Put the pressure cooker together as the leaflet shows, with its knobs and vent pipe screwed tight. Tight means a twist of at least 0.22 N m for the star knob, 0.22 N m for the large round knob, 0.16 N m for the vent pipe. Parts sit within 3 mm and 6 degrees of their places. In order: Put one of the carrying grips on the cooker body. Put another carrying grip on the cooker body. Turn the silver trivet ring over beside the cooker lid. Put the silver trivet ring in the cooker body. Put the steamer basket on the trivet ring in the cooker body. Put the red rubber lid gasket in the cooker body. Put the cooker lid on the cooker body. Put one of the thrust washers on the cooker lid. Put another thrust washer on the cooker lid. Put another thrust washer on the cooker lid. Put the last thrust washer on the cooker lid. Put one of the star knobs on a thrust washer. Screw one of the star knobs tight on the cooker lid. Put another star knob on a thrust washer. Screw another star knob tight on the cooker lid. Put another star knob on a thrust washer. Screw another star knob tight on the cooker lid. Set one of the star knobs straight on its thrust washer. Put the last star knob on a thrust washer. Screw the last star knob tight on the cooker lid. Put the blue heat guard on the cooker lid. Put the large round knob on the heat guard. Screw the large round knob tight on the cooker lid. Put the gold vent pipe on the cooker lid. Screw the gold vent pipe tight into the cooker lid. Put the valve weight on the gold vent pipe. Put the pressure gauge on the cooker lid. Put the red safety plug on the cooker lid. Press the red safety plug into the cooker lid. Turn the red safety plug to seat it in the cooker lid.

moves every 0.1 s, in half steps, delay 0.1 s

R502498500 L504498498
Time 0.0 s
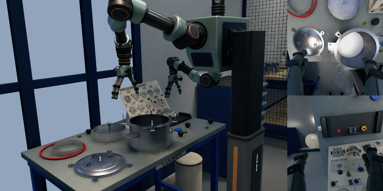C512 R550596706500600499427499431126t500425646i512574647m488574647e602564651 L475565569499600500572501569126t500575645i512426647m488426647e482466500

R502492500 L504492498
R502480498e498480502 L502478498e500478502
R504462498e500464500 L502462498e500462502
R504448498e498452502 L502448496e500452500
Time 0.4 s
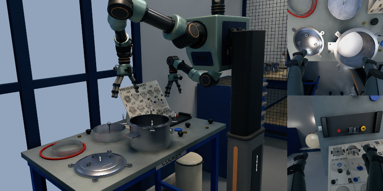C512 R550593706501600499427500431126t500425646i512574647m488574647e602563651 L475562569500600500572500569126t500575645i512426647m488426647e482465500

R504446498e498452504 L504446496e502454498
R502448500e498452504 L504446498e502450502
R502460500e498456502 L504458498e499452506
R502472500e502460498 L502472498e495452514
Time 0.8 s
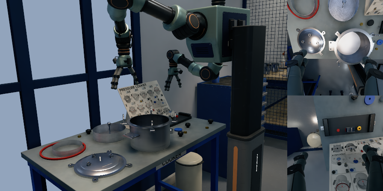C512 R550583705501600499427499431126t500425646i512574647m488574647e602553651 L475552569499600500572500569126t500575645i512426647m488426647e483455499

L502488498
hold
hold
hold
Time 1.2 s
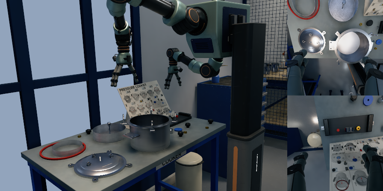C512 R550581706501600499427500431126t500425646i512574647m488574647e602548650 L475550569499600500572500569126t500575645i512426647m488426647e482450501

hold
hold
L508498501502498498500
L514500505505494494500
L519502512509488491500
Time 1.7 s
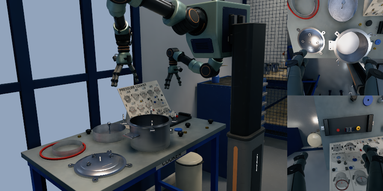C512 R550580706501600499427500431126t500425646i512574647m488574647e602548650 L476550570500600501572499570126t500575645i512426647m488426647e482450500

L526504518511482485500
L534504525516474481500
L541504532518468476500
L547500540521464470500
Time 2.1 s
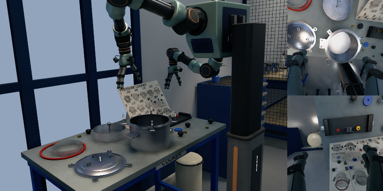C512 R550580706501600499427499431126t500425646i512574647m488574647e602548650 L481551575511599511559485579126t500575645i512426647m488426647e482453499

L548496546523458464500
L547490554526452458500
L545482562526446452500
L538472566527440448500
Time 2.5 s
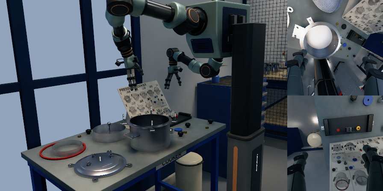C512 R550580706501600499427499431126t500425646i512574647m488574647e602548651 L491550586530589534524458588126t500575645i512426647m488426647e481462494

L532464569525434440500
L522456570526432432500
L506452567525430428500
L490448565523426420500e518578476
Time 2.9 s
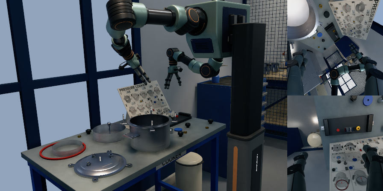C512 R550580705501600499427500431126t500425646i512574647m488574647e602548651 L496542601541563566461447575126t500575645i512426647m488426647e483476489

L473448558522426414500e524580478
L454452546520426407500
L438462537519424399500
L428476522517426395500
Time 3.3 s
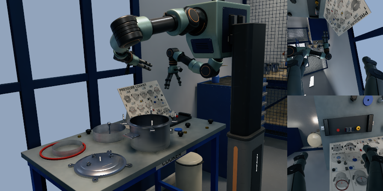C512 R550580706501600499427500431126t500425646i512574647m488574647e602549651 L488532613526528592406485532126t500575645i512426647m488426647e487492484

L419494507520428387500
L414514494519430383500
L417534485519430377500
L430548480519434377500
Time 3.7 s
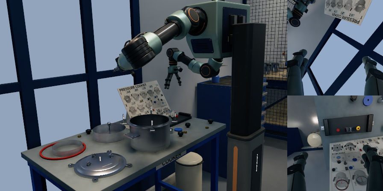C512 R550580705501600499427500431126t500425646i512574647m488574647e602549651 L470532615489509599423562486126t500575645i512426647m488426647e497511481

L448554477516440385500
L470554479511446395500
L487552483509452404500
L503550484506458416500
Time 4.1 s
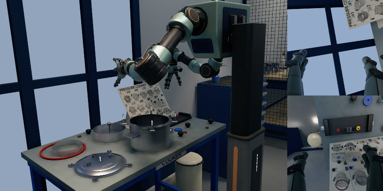C512 R550580706501600499427500431126t500425646i512574647m488574647e602549651 L459544611459521588503597478126t500575645i512426647m488426647e507526483

L515546485500464430500
L523542486495470441500
L527534486488478459500
L528528484480486474500
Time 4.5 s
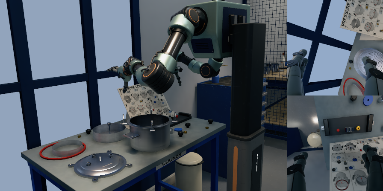C512 R550580706501600499427500431126t500425646i512574647m488574647e602549651 L462554608454544577553584484126t500575645i512426647m488426647e514535487

L526522484475492486500
L524516482470498495500
L522510480470502501500
L520508480472504503500
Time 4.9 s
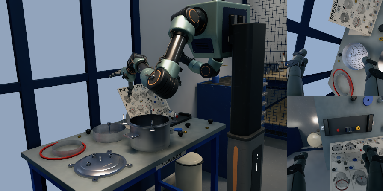C512 R550580706501600499427500431126t500425646i512574647m488574647e602549651 L467559604455561565561574472126t500575645i512426647m488426647e518542493

L520506480474506502500
L520504480474506502500
L520502480476506500500
L520500482480506500500
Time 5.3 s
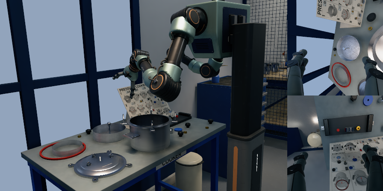C512 R550580706501600499427500431126t500425646i512574647m488574647e602549651 L471561600456572554558569456126t500575645i512426647m488426647e521546498

L520500484482506500500
L518500484484504499500
L515500485486504499500
L513498489488504499500
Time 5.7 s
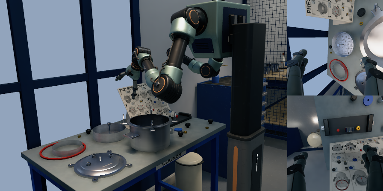C512 R550580706501600499427499431126t500425646i512574647m488574647e602549651 L474562596458578546557562446126t500575645i512426647m488426647e523549501

L511498491492502499500
L507498493496502500500
L505498494
L502498498498500500500
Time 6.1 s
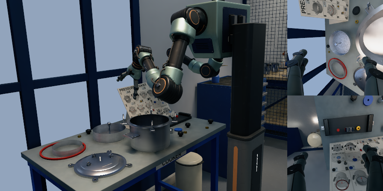C512 R550580706501600499427499431126t500425646i512574647m488574647e602549651 L476562595460581543556559442126t500575645i512426647m488426647e523550503

hold
hold
hold
hold
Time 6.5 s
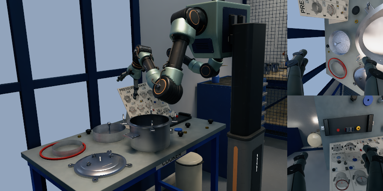C512 R550580706501600499427499431126t500425646i512574647m488574647e602549651 L476562595460581542556558441126t500575645i512426647m488426647e524551504

hold
L504496496
hold
hold
L502498498
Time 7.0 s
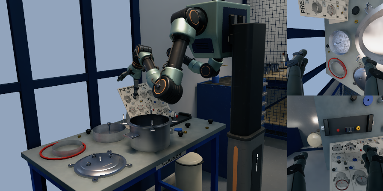C512 R550580706501600499427499431126t500425646i512574647m488574647e602549651 L476562595460581542556558441126t500575645i512426647m488426647e524551504

hold
R504502498500502500500t500505500i500495500m500495500
R510514499500510500500
R516530497500524500500t500504500i500496500m500496500
R526552496500548500500t500504500i500497500m500497500
R535566495500570500500t500503501i500498501m500498501
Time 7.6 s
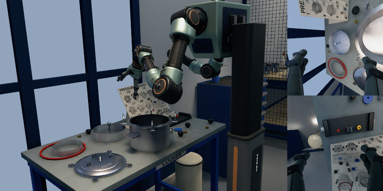C512 R552584705501600499422500437121t500430646i512569647m488569647e604550650 L476562595460581542556558441126t500575645i512426647m488426647e523550504

R537570495500586500500t500510503i500492502m500492502
R533564495502592502500t500501500i500499500m500499500
R533562495502594502500t500507501i500494501m500494501
R533560495500592500500t500496498i500504498m500504498
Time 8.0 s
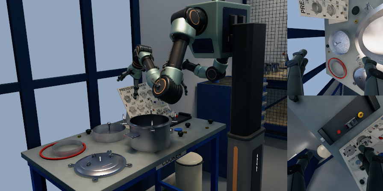C512 R559598704500600499400499491109t500437648i512563648m488563648e612554647 L476562595460581542556558441126t500575645i512426647m488426647e523550504

R533564493500590500500t500503500i500498500m500498500
R533566493500584500500t500495498i500503498m500503498
R533562495500566500500i500502499m500502499
R528554497500546502500
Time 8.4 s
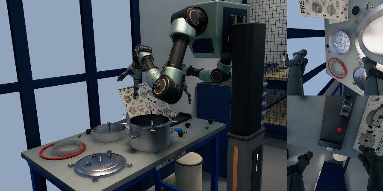C512 R565612703499600499415500553109t500437647i512563647m488563647e618556644 L476562595460581542556558441126t500575645i512426647m488426647e523551504

R518540496500524502500
R508526497
R502512498
R502502498502500500500
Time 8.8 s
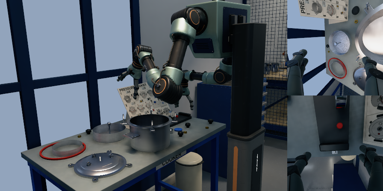C512 R569621702498600499428500570115t500433645i512566647m488566647e622557643 L476562595460581542556558441126t500575645i512426647m488426647e523551504

R502498498
hold
hold
hold
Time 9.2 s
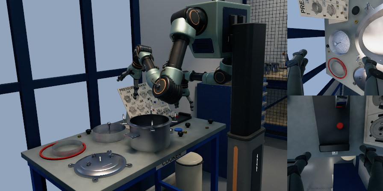C512 R569621702498600500429499570115t500433645i512566647m488566647e622557643 L476562595460581542556558441126t500575645i512426647m488426647e524551504

R502496500
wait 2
R502500498
R504512498
R506528499
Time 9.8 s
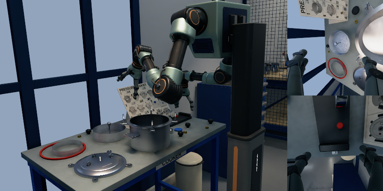C512 R569621702498600500428499570115t500433645i512566647m488566647e622557643 L476562595460581542556558441126t500575645i512426647m488426647e523551504

R504540498
R500542498
R500536498500500500500
R500526498
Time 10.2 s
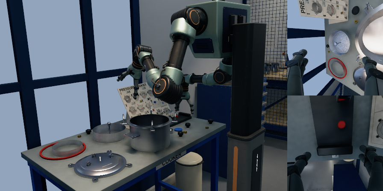C512 R570629702499600500428499570116t500433645i512566647m488566647e621557643 L476562595460581542556558441126t500575645i512426647m488426647e524551504

hold
R502502498
hold
hold
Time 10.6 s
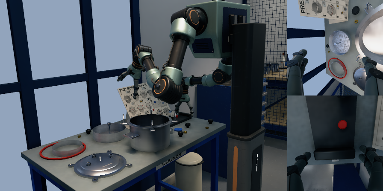C512 R570632702499600500428499570116t500433645i512566647m488566647e620557643 L476562595460581542556558441126t500575645i512426647m488426647e523551504

Rt500506500i500496500m500496500
Rt500514500i500488500m500488500
Ri500488500m500488500
Ri500488500m500488500
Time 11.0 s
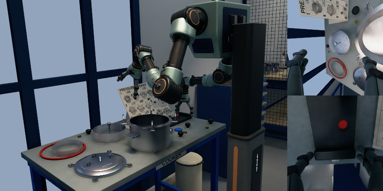C512 R570632702499600500428499570099t500442645i512558647m488558647e620557643 L476562595460581542556558441126t500575645i512426647m488426647e523551504

Rt500498501i500500501m500500501
Rt500503502i500495501m500495501
Rt500515502i500488501m500488501
Rt500522501i500481500m500481500
